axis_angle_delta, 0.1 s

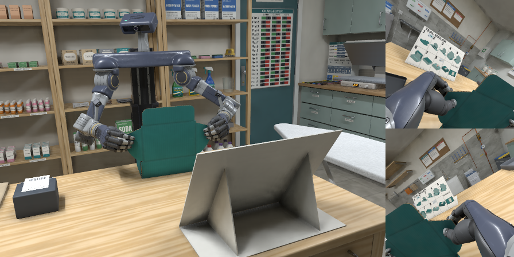R 648 -158 1031, 27 92 -30, 96 -26 8, 1, tips 15 37 125, 21 53 126, 4 53 125, -13 51 122, -28 52 110. L 647 136 1030, 28 -91 -30, -96 -27 -8, 0, tips 15 -38 125, 21 -53 126, 4 -52 125, -13 -51 122, -28 -52 110. Base. Camera 1783 -248 1347, -93 27 -25, 29 96 -3

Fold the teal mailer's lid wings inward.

right position: 0.0 0.0 0.0; gripper: 0.0; thumb: 0.2 1.7 -0.6; index: -0.1 -0.8 -0.3; middle: 0.0 -0.3 -0.2; ring: 0.1 -0.3 -0.1; little: 0.1 -0.1 0.0
left position: 0.0 0.0 0.0; gripper: 0.0; thumb: 0.2 -1.8 -0.7; index: -0.1 0.9 -0.4; middle: 0.0 0.3 -0.2; ring: 0.1 0.3 -0.2; little: 0.0 0.1 0.0
base: 0.0 0.0 0.0
